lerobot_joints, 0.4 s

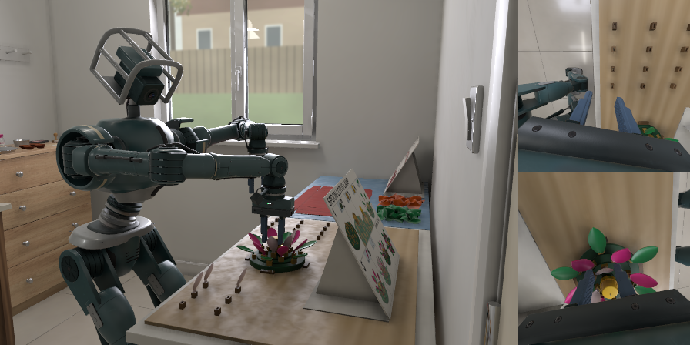R joints 91 5 -96 69 -86 86 -35, 507 23 95, -2 0 -100, -99 -15 2, 36. L joints 131 82 -123 136 -81 92 138, 301 310 158, 0 0 -100, 100 -7 0, 41. Torso joints 329. Base. Camera 1065 -1068 496, -48 86 -17, 88 48 0
{"right_j1.pos": 91.1, "right_j2.pos": 5.0, "right_j3.pos": -95.9, "right_j4.pos": 68.9, "right_j5.pos": -85.8, "right_j6.pos": 85.5, "right_j7.pos": -35.0, "right_grip.pos": 33, "left_j1.pos": 131.0, "left_j2.pos": 82.5, "left_j3.pos": -123.1, "left_j4.pos": 136.0, "left_j5.pos": -81.3, "left_j6.pos": 91.7, "left_j7.pos": 138.3, "left_grip.pos": 37, "t1.pos": 329.1, "forward.pos": 0.0, "left.pos": 0.0, "turn_left.pos": 0.0}

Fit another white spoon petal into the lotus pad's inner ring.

{"right_j1.pos": 93.6, "right_j2.pos": 10.3, "right_j3.pos": -94.1, "right_j4.pos": 74.6, "right_j5.pos": -84.2, "right_j6.pos": 88.1, "right_j7.pos": -41.3, "right_grip.pos": 33, "left_j1.pos": 131.0, "left_j2.pos": 82.4, "left_j3.pos": -123.0, "left_j4.pos": 136.0, "left_j5.pos": -81.2, "left_j6.pos": 91.7, "left_j7.pos": 138.4, "left_grip.pos": 37, "t1.pos": 329.0, "forward.pos": -0.1, "left.pos": 0.1, "turn_left.pos": 0.0}
